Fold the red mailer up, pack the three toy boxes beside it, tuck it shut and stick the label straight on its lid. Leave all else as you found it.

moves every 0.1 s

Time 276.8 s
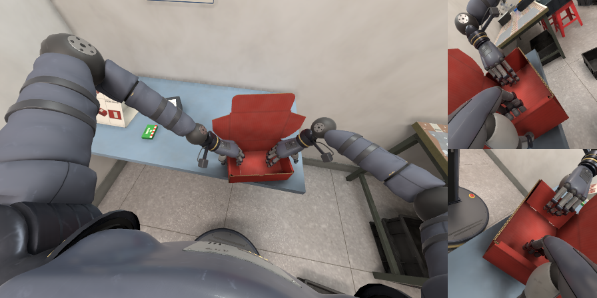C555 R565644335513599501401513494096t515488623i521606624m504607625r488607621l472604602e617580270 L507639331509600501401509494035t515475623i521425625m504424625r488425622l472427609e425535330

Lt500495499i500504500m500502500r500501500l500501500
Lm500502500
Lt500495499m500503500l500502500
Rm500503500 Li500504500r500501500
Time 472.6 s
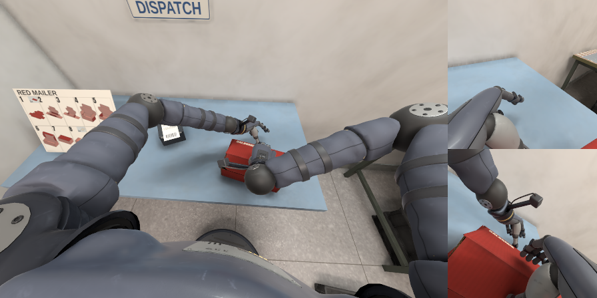C555 R530622324508597524531474592067t515505624i521587625m504587625r488588622l472590609e591550299 L548641369565570471459500409096t515512623i524399626m506394626r490459566l479461559e446567331

Rt500510500
hold
hold
hold
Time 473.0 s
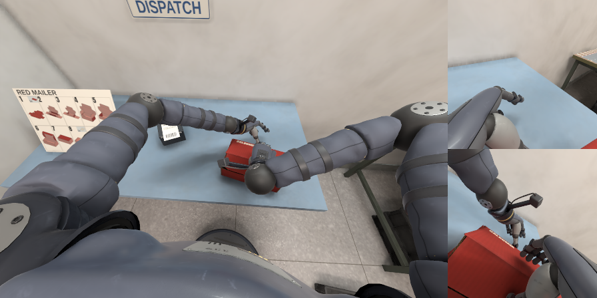C555 R530622324508597524531474592066t515506624i521587625m504587625r488588622l472590609e591549299 L548641368565571471459500409096t515512623i524399626m506394626r490459566l479461559e446567331

Lt502508497
hold
R501501503498500501500t501509501
R501502505495501502500
R502503507494501502500 Lt502508497
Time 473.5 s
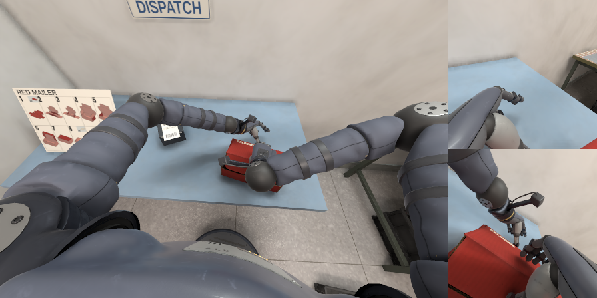C555 R530622325507598521532478592065t514507625i521587625m504587625r488588622l472590609e592549298 L549641369565571471459500409096t515512623i524399626m506394626r490459566l479461559e446567331

R502504507495500502500t501508500
R501505506496500502500
R501505505497500501500t501507500
R501504503498500501500
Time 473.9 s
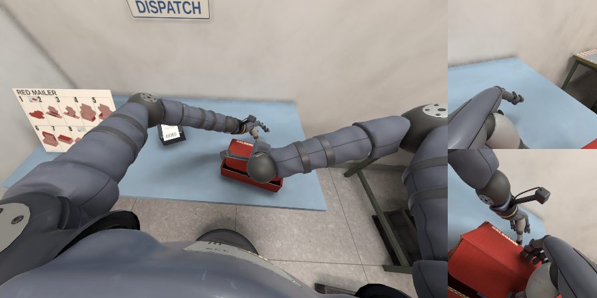C555 R530624327505599514532486594064t514508625i521587625m504587625r488588622l472590609e594549297 L548641369565571471459500409096t515512623i524399626m506394626r490459566l479461559e445567331

Rt502506500
hold
hold
R499503500501500500500t502505500
R499505499502500499500
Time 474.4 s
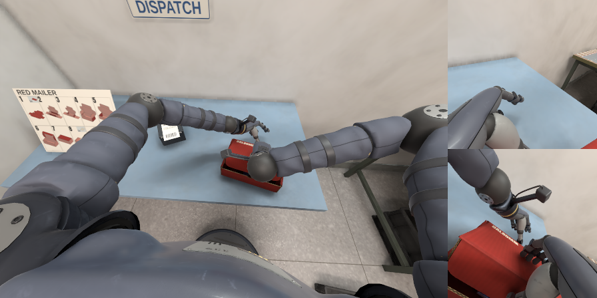C555 R530625327504599513533486594065t515508625i521587625m504587625r488588622l472590609e595550297 L548641368565571471459500409096t515512623i524398626m506394626r490459566l479461559e445567331

R499506498503500499500
R499506497504500499500
R499507496505500498500t502506499
R498507496505500498500 Lt502507497
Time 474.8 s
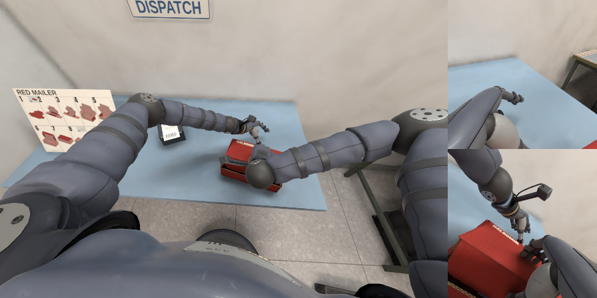C555 R530627326506598519532480593066t515507624i521588625m504588625r488588622l472590609e592552298 L549641368565571471459500409096t515512623i524398626m506394626r490459566l479461559e445567331

R498507496505500498500i500499500
R498506496t501505500
R499503498496500502500m500498500e502498499
R500500499489500504500m500497500
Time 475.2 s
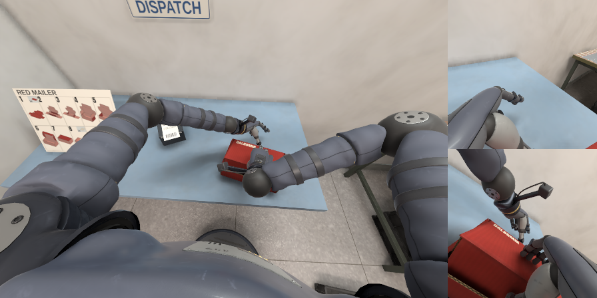C555 R529629324507597521532477592068t516506624i521588625m504590625r488588622l472590609e591554299 L549641368565570471459500409096t516513622i524398626m506394626r490459566l479461559e446567331

R500500499485500505500m500496500
R500501498485500505500t500506500i501497500m500495500 Lt501505498
R500502498485500506500
R500503498485500506500t499504501m500495501e510495494 Lt499503499
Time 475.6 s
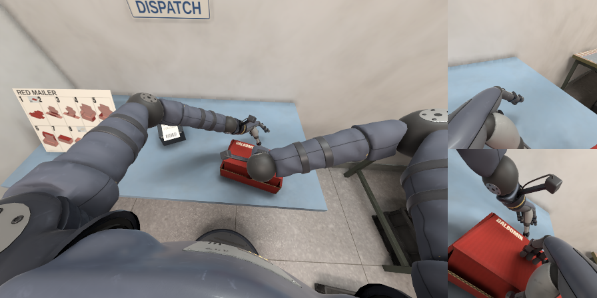C555 R529628323501600502533498594064t516509624i521586625m504589625r488588622l472590609e596551296 L549642368565570471459500409096t517516621i524398626m506394626r490459566l479461559e446567331

R499503499486500505500t499503501m499495501 Lt499502499
R499503499488500505500t499502501i499500501 Lt498501499
R499505499490500504500t499500500i499501500m500495500
R500504500492500503500t499496500 Lt499498501
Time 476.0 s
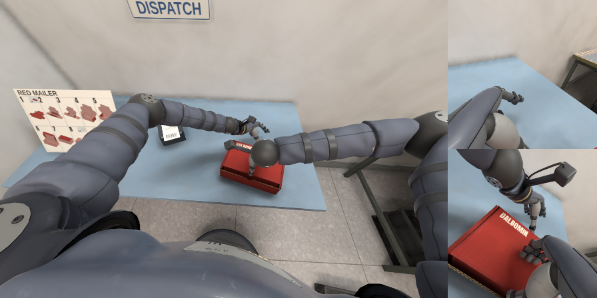C555 R529630323495599485533516593060t515511625i521586626m503586626r488588622l472590609e599551295 L549642368565570471459500409096t516517621i524398626m506394626r490459566l479461559e446568331

R500503500495499502500 Lt499496502
Ri500501500 Lt500496502
Rt500498499m500501500
Rm500503500 Lt500498501
hold
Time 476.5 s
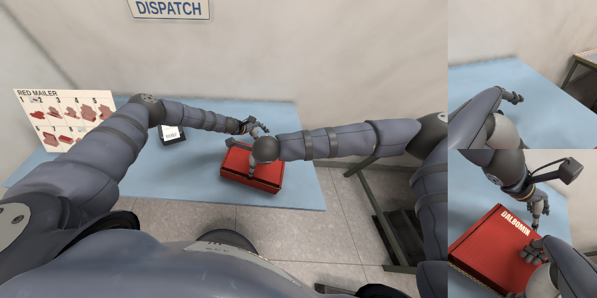C555 R529631323493598481532520593064t515507624i521587625m504585625r488588622l472590609e599551295 L549642368565570471459500409096t515512623i524398626m506394626r490459566l479461559e446568331

Rm500503500
Li500496499
R500502500
R500503500m500502500
R500504500m500502500
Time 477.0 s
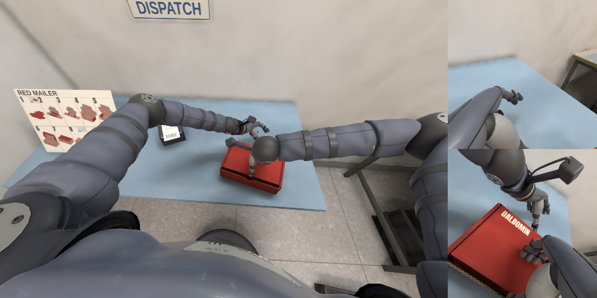C555 R529631323493598481532520593065t515507624i521587625m504587625r488588622l472590609e599551295 L549642368565570471459500409096t515512623i524394624m506394626r490459566l479461559e446568331

R500504500m500502500
R500504500
R500504500i501501500
R500504500
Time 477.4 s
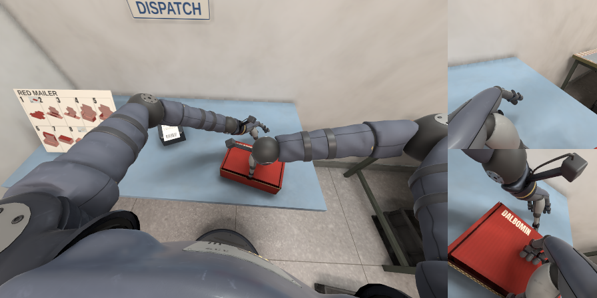C555 R529632323493598481532520593066t515507624i521587625m504588625r488588622l472590609e599552295 L549642368565570471459500409096t515512623i524394624m506394626r490459566l479461559e446568331

R500504499
R500504499
R500505499
R500506499
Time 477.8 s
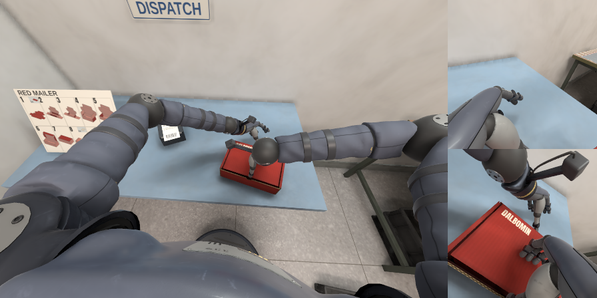C555 R529633323493598482532519593065t515507624i521586625m504587625r488588622l472590609e599552295 L549642368565570471459500409096t515512623i524394624m506394626r490459566l479461559e446568331

Ri500502500
R500500500499500500500
Rm500501501
hold
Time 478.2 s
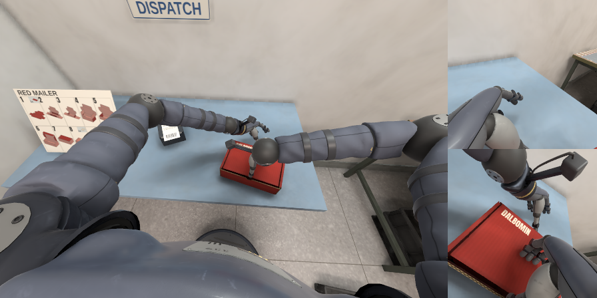C555 R529632323494598482532519593066t515507624i521587625m504588625r488588622l472590609e599552294 L549642368565570471459500409096t515512623i524394624m506394626r490459566l479461559e446568331

hold
Rm500499500
Ri499500500m500499500
Ri500499500
hold
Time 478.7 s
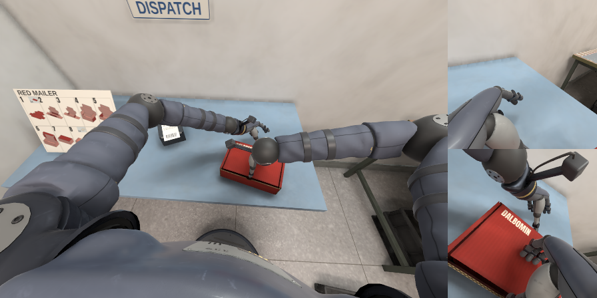C555 R529632323494598482532519593066t515507624i521588625m504587625r488588622l472590609e599552295 L549642368565570471459500409096t515512623i524394624m506394626r490459566l479461559e446568331

hold
hold
hold
hold
hold
Ri500498501
hold
Rm500501500
hold
Ri499498500
Rm500499500
Ri499498499
hold
hold
Ri501501500m500501500
hold
hold
Ri500501500
hold
Ri500502500
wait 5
Ri500502500
hold
hold
hold
hold
Ri500503500
hold
Rm499500500
hold
Rm500500501
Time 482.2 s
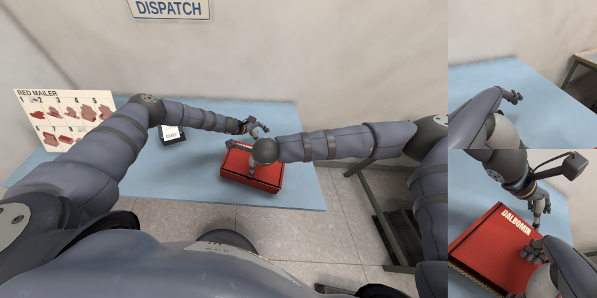C555 R529632323494598482532519593066t515507624i521587625m503587626r488588622l472590609e599553295 L549642368565570471459500409096t515512623i524394624m506394626r490459566l479461559e446568331

Rm501500500
Ri501502501
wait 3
Ri500502499
hold
hold
Ri500501500
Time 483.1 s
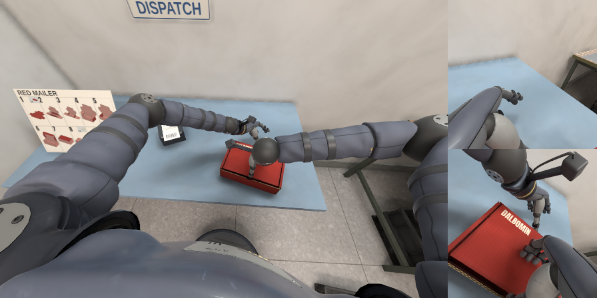C555 R529632323494598482532519593066t515507624i521588625m504587625r488588622l472590609e599553295 L549642368565570471459500409096t515512623i524394624m506394626r490459566l479461559e446568331

hold
R499497499499500500500 L497498504t500488501i500511501m500508499
R499491499 L492494510t500484501i500514501m500512499
R500485500i500499500 L486488517t500486501i500513501m500511500
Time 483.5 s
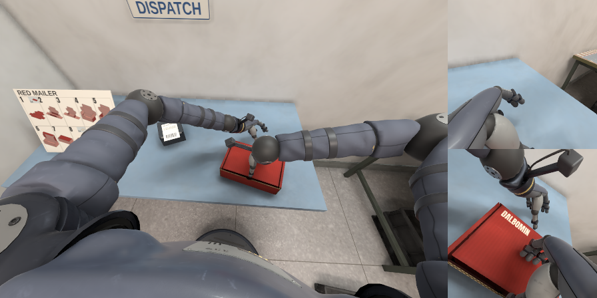C555 R529630322493598481532520593066t515507624i521588626m504587625r488588622l472590609e599552294 L546640371565570471459500409080t515499624i524406626m506403625r490459566l479461559e446565332

R502482500501500500500 L479483524t500489500i500511500m500513501
R507483502502500500500 L473480525t500487500i500512500m500513501
R517486504503500499500 L468480521501499501500t500487500i500510500m500512500
R526489506504500498500e520488486 L463482515503497502500t500489500i500511500m500512500
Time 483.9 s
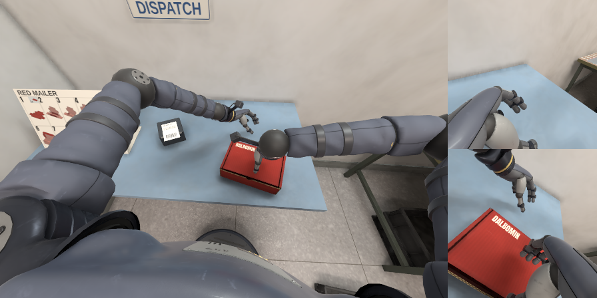C555 R534623324494599484532517593066t515507624i521587626m504587625r488588622l472590609e603548292 L534633380565571472460501408052t515485625i524419626m506417626r490459566l479461559e444552333

R532492508505500498500 L458483510507493504500t500490500i500512500m500512500
R533495508505500498500 L455483507510491506500t500501500i500501500m500501500
R532497507505500498500 L452483505510490507500t500495499i500503499m500503499r500500499l500499499
R531498505504500499500e520494480 L452484505511490507500t500497500i500503500m500505500r500500501l500500501
